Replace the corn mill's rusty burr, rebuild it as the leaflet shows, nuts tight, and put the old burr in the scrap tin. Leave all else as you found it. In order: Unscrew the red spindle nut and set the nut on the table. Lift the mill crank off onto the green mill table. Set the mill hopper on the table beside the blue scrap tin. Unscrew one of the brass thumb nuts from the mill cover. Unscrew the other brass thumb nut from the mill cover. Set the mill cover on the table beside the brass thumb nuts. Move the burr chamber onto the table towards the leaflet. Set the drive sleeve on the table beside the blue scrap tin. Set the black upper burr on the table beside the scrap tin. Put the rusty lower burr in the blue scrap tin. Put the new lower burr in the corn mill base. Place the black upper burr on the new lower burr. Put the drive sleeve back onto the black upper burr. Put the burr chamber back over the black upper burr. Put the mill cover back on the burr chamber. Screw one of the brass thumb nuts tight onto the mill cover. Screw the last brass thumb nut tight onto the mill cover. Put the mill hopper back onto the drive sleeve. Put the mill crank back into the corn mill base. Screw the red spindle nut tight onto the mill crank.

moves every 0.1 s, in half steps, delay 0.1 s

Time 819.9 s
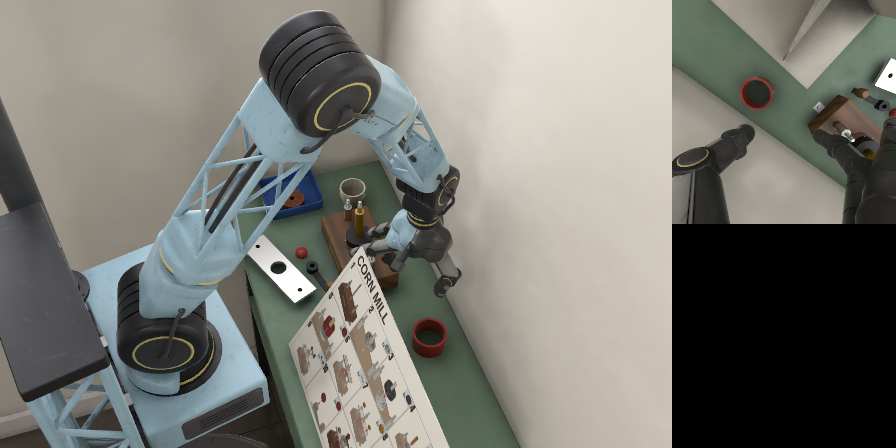C551 R536836487499600500420499559078t500448676i530625657m500550678r470624657e494669444

R534566433
R522566449
R512556474
R504546491
R501528498
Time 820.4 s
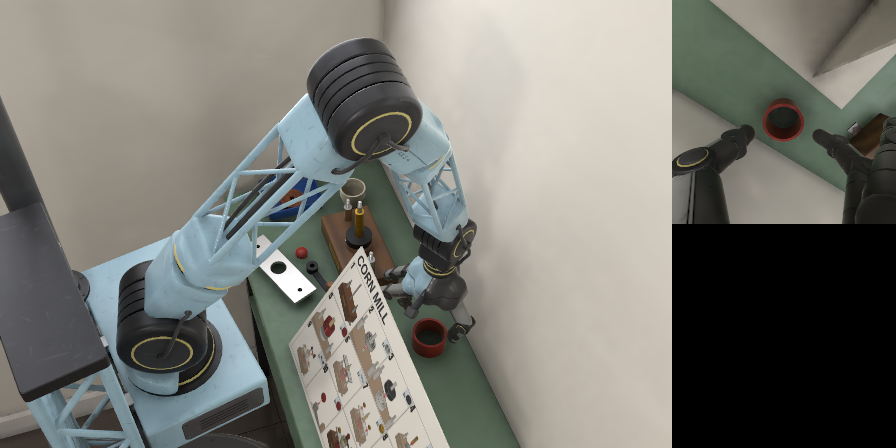C551 R541851476499600500420499561078t500448676i530625657m500550678r470624657e505676442

hold
hold
R500500500500502500500
hold
R500500500500500500500
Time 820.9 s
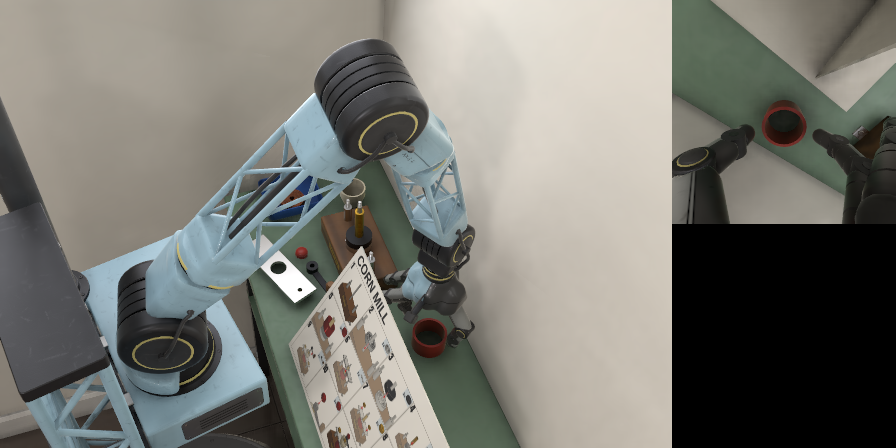C551 R541853476500600500421500561078t500448676i530625657m500550678r470624657e507678445

R498510499
R499526502
R499536502
R500534500
R500522497
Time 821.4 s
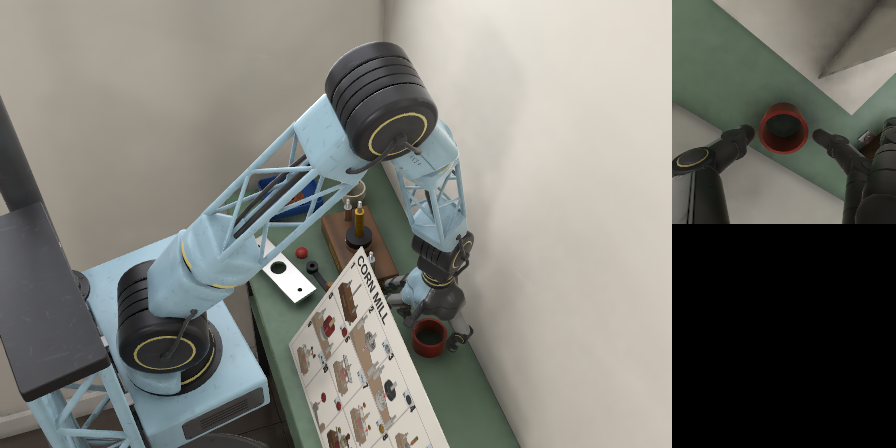C551 R541859476500600500421500561078t500448676i530625657m500550678r470624657e511682448

hold
hold
Rt500501500
Rt500504500m500496500
Rt500505500m500495500
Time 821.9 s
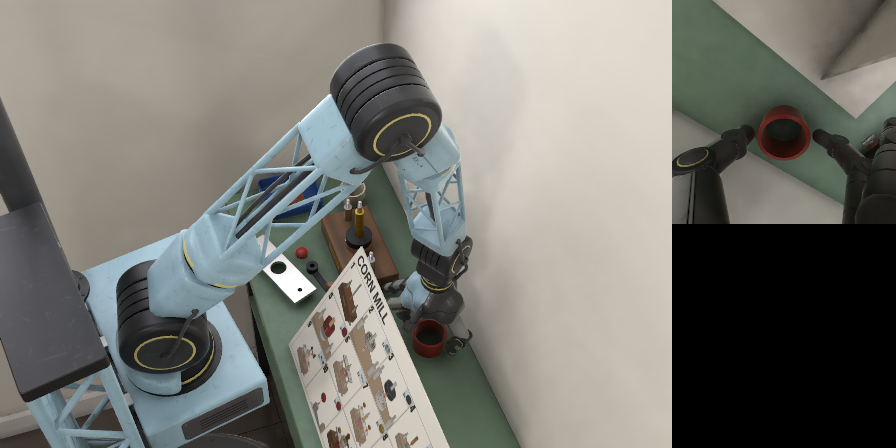C551 R541861476500600500421500561078t500448676i530625657m500550678r470624657e512683449

Rt500505500m500495500
Rt500505500m500495500
Rt500505500m500495500
Rt500505500m500495500
Rt500504499i500499501m500494499r500499500
Rt500511498i500495504m500482497r500495504
Rt500519496i500493506m500471493r500493506
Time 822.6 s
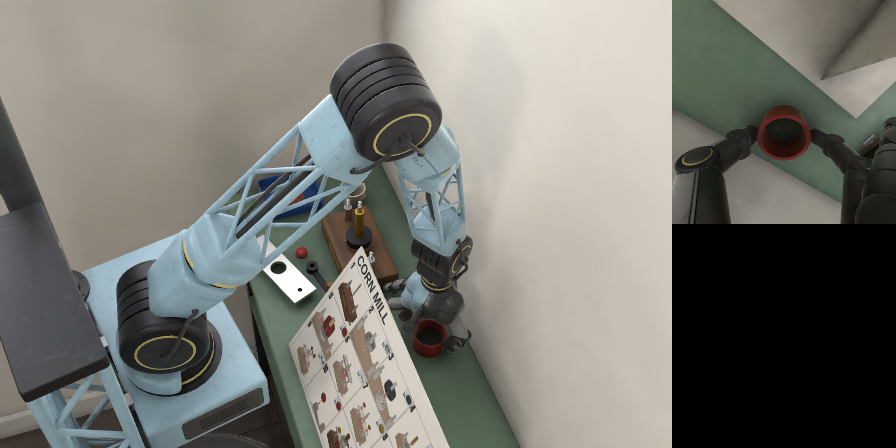C551 R541861476500600500421500561064t500455676i530623658m500543678r470622659e512683449

Rt500520496i500493506m500470492r500492506
Rt500521496i500492506m500469492r500492506
Ri500492506r500492506
Ri500492506r500492505
Ri500492505r500492505
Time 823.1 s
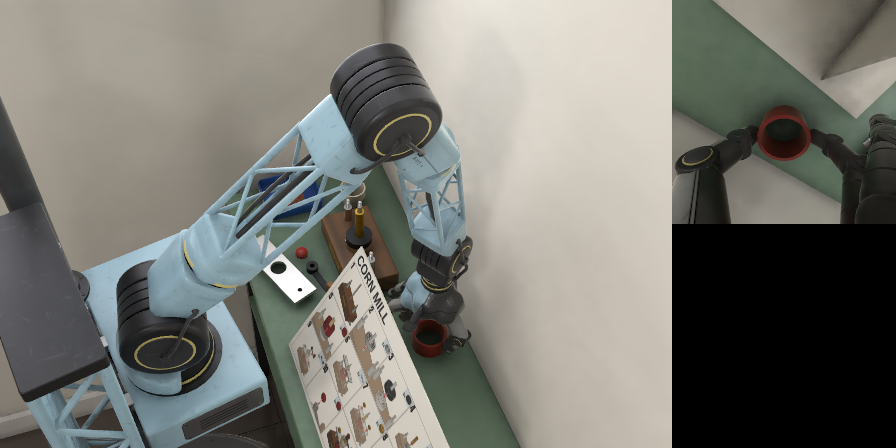C551 R541861476500600500421500561062t500456676i530612668m500542678r470610668e512683449

Rr500492505
R500484500r500492505
R500460500i500495503r500492504
R498430503i500494503r500494503
R495408511r500495502
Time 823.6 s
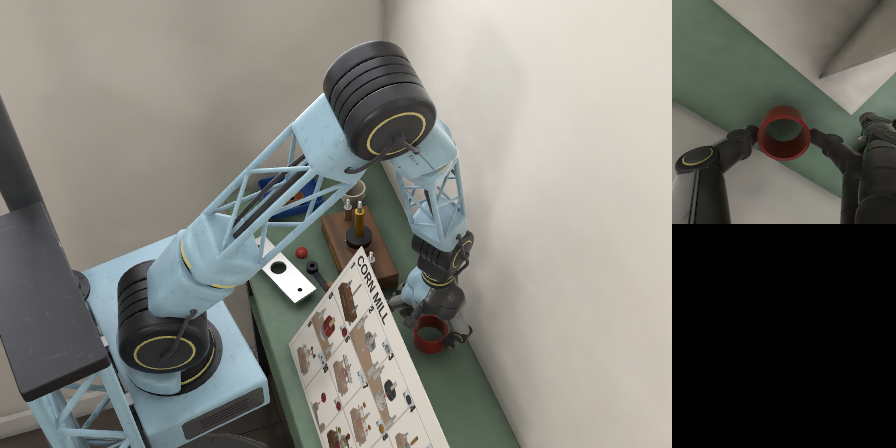C551 R541853476500600500421500561062t500456676i530602673m500542678r470598675e507678445

R489396522
R481396533i500496502r500497501e418444480
R473402547500490500500
R467410560499478502500
R464420563499468502500
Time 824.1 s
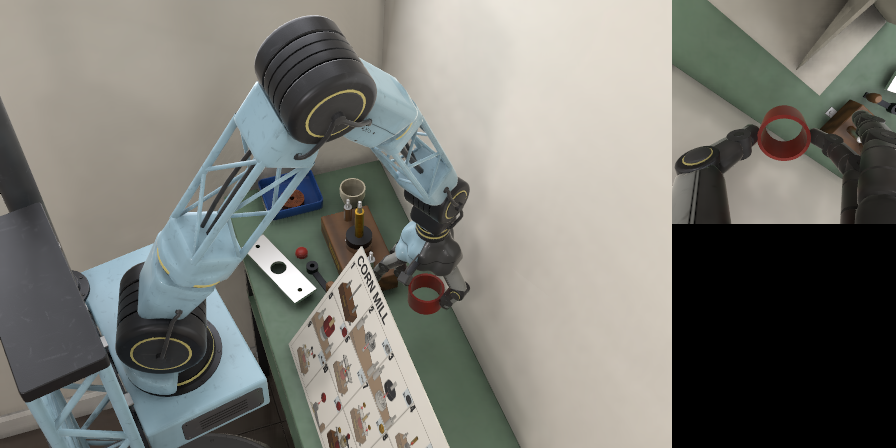C551 R536828486501600500417501555062t500456676i530596676m500542678r470594676e487664440

R464432563500462503500
R463440562502460501500
R463448562502460501500
R461454561500462500500
R461458561499462502500
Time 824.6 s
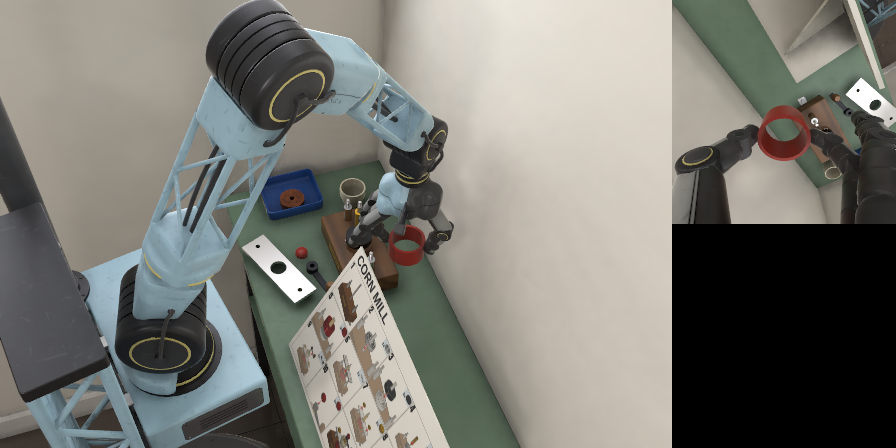C551 R526813502501600500403501524062t500456676i530596676m500542678r470594676e476659440

R461462561499462502500
R460464562502462501500
R456468564502462501500
R451472568500460500500
R450486572500462500500
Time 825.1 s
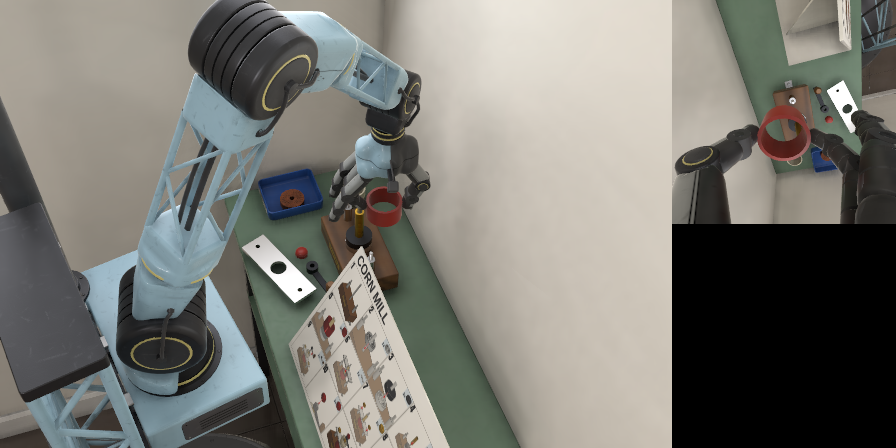C551 R516804516500600500400500493062t500456676i530596676m500542678r470594676e473658442

R447502573502466501500
R457532556502474501500
R475566531502482501500
R492594511
R500606503
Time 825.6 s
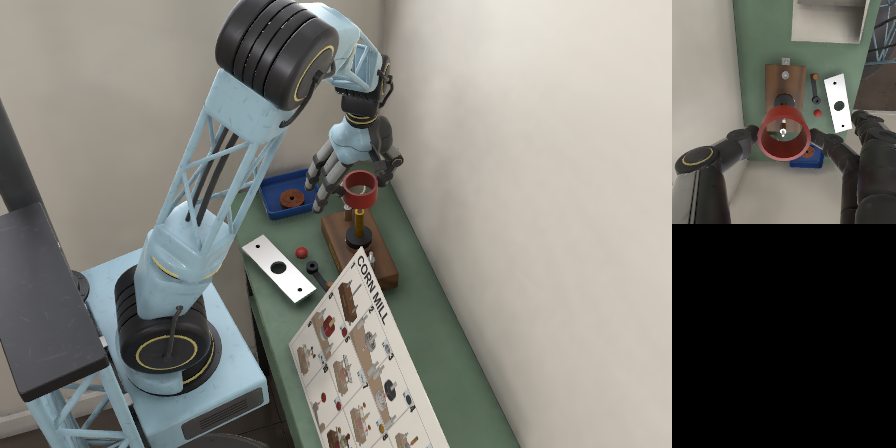C551 R507815530500600500405500468062t500456676i530596676m500542678r470594676e483664452

R498604499500500500500
R498596499
R501576498
R501554498
R500528497
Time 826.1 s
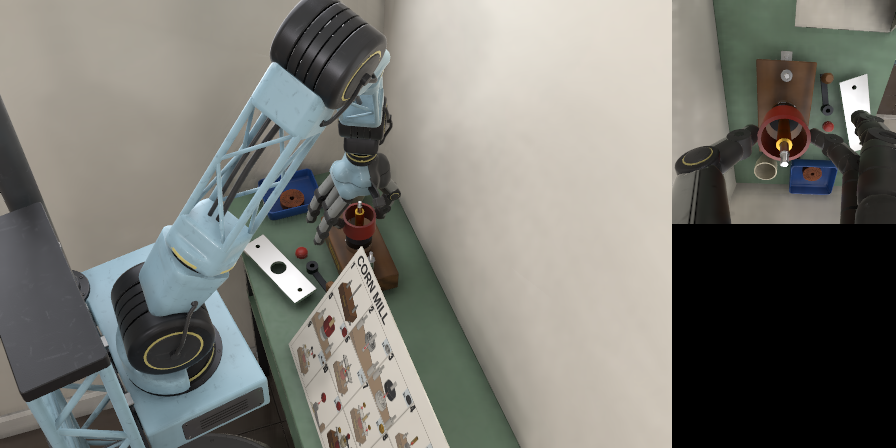C551 R507836530499600500405499468062t500456676i530596676m500542678r470594676e494673462

R500510497
hold
hold
R500500500
hold
R501502498502500501500
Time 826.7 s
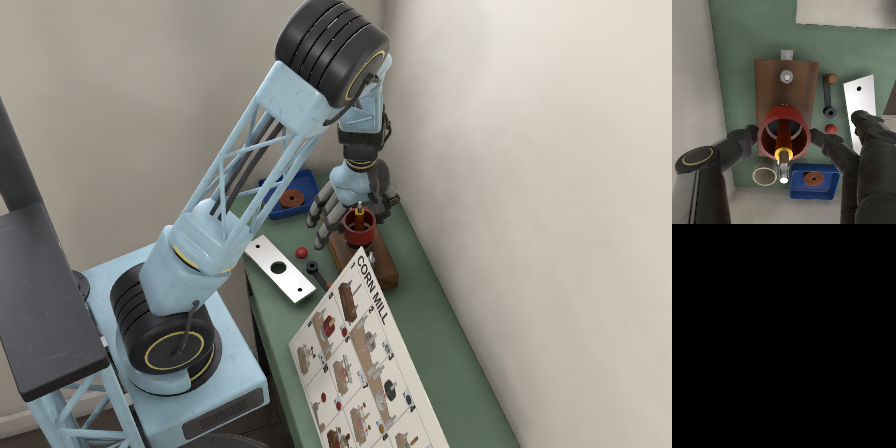C551 R506839530500600500405500468062t500456676i530596676m500542678r470594676e495674465

R501504498
R501508498502500501500
R500510500
R500512500
R500512500
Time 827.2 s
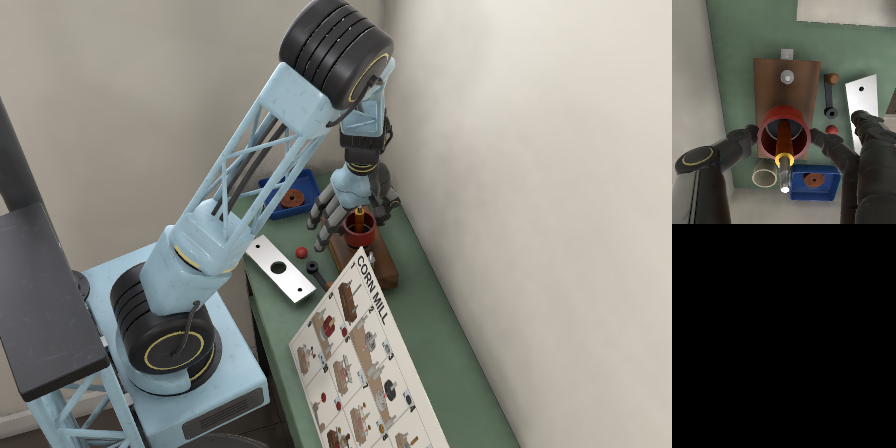C551 R507841530499600501405499468062t500456676i530596676m500542678r470594676e497676465

R500510500
R500510500
R500510500
R500510500
R500510500
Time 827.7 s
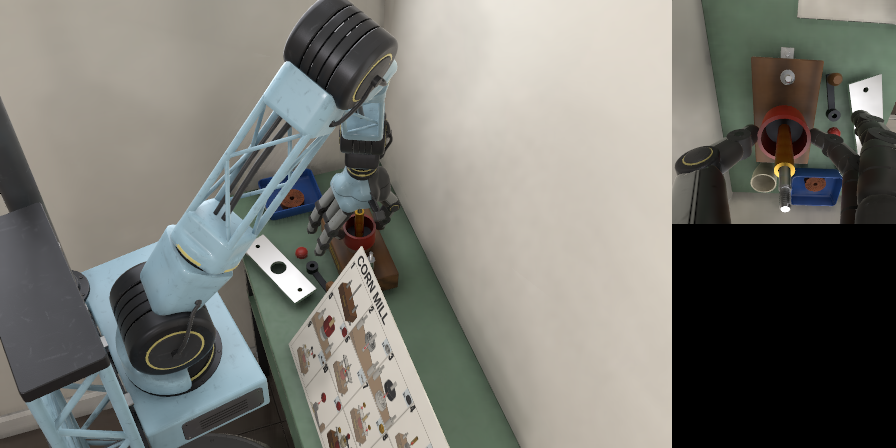C551 R507844530499600501405499468062t500456676i530596676m500542678r470594676e498677467

R500510497
R498512499
R500512500
R500510500
R500510500
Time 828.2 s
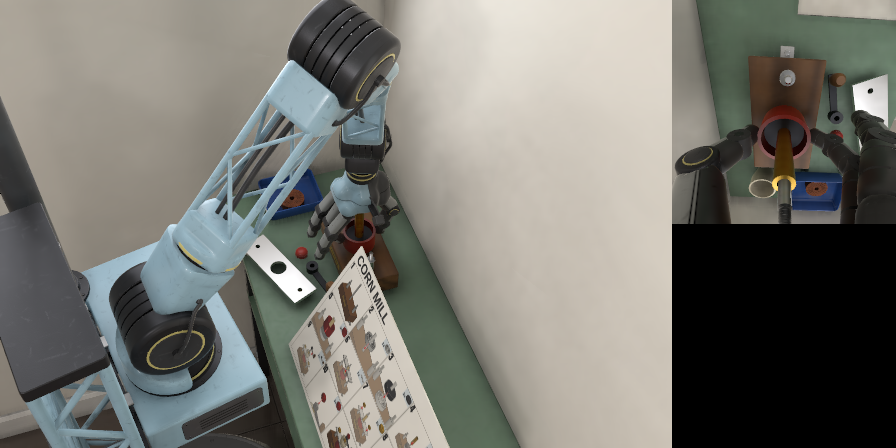C551 R507847530499600501405499468062t500456676i530596676m500542678r470594676e499679469

R500510500
R500508500
hold
R500500500
hold
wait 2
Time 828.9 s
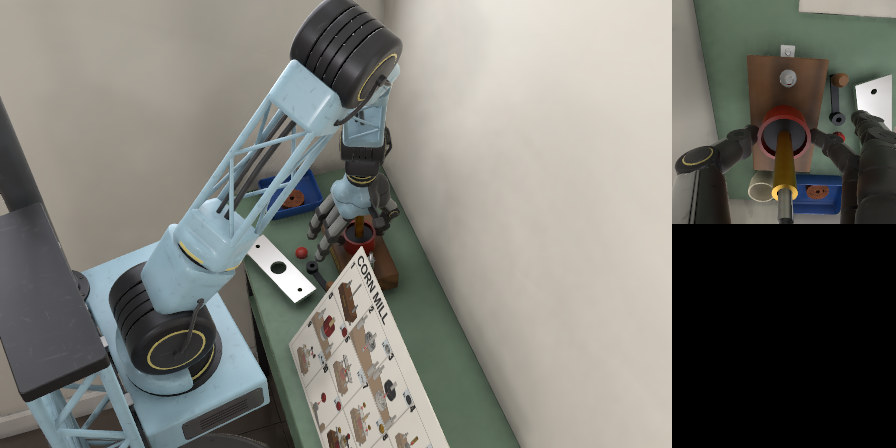C551 R507848530499600501405499468065t500455676i530596676m500543678r470594676e500680470

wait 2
Rt500514498i500499500m500479496
Rt500503500i500499500m500495500
Rt500499500i500501500m500501500
Ri500501500
Rt500499500
Rm500500499
Rt500497500m500503500
Rt500493500i500512494m500507500r500513494
Rt500493500i500520488r500517491
Rt500496500i500519488m500503500r500517490
Ri500513490r500516489
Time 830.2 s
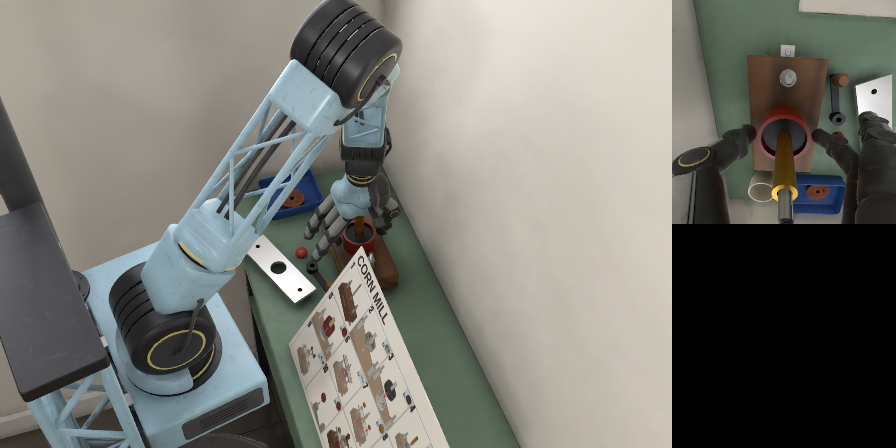C551 R507848530499600501405499468079t500448676i530611668m500550678r470607670e500680470

Ri500507494r500514490
R501494498i500505496r500510492
R501478498i500504497
R498462499i500505496r500502498
R498456499i500505495r500503497
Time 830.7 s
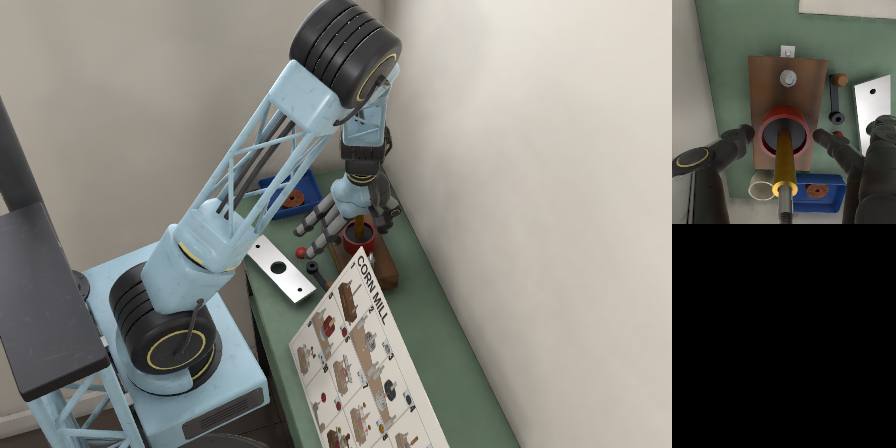C551 R507847530499600501405499468079t500448676i530619662m500550678r470622659e499679469

R500464500
R503480500i500504496
R500494500i500503497r500504496
Ri500503497
Ri500503497
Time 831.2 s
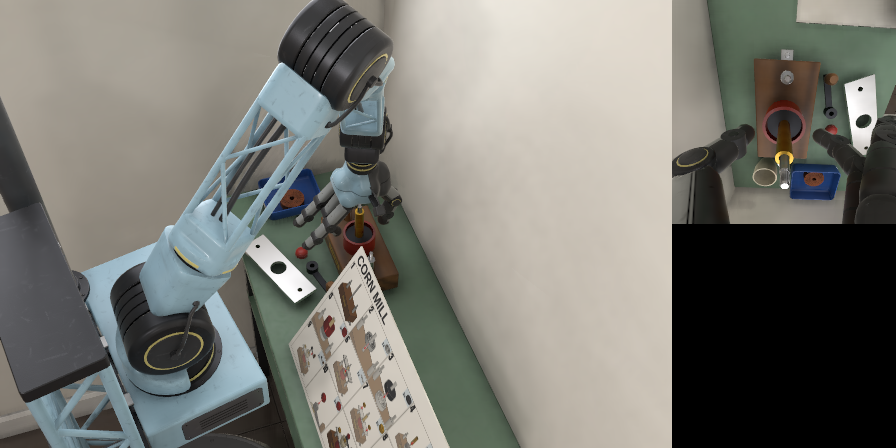C551 R507839530499600501405499468079t500448676i530620661m500550678r470622659e496675464

Rt500499500i500505496m500501501r500503497
Rt500492502i500499500m500508502r500497502
Rt500478504i500490507m500520503r500488509
Rt500469502i500477514m500532501r500478514
Rt500467497i500482510m500531498r500482510
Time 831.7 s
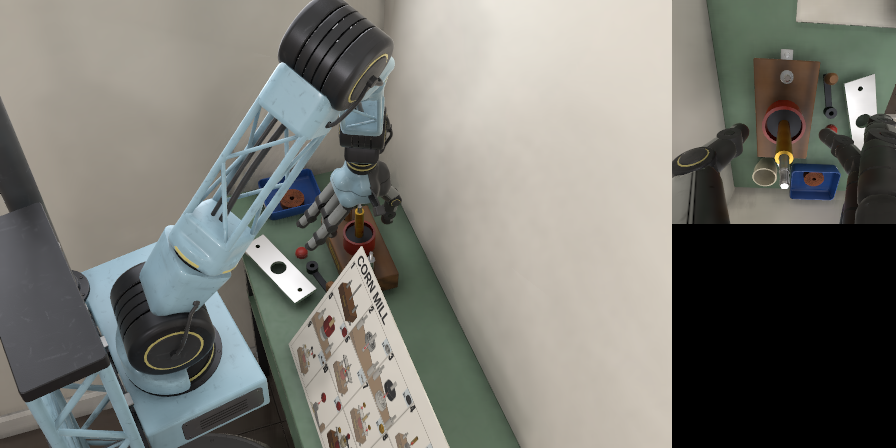C551 R507840530499600501405499468119t500429680i530605672m500571681r470606672e496675464

Rt500478496i500491504r500485506
hold
hold
Ri500497500
R500494500t500502500i500493501m500498500r500498500
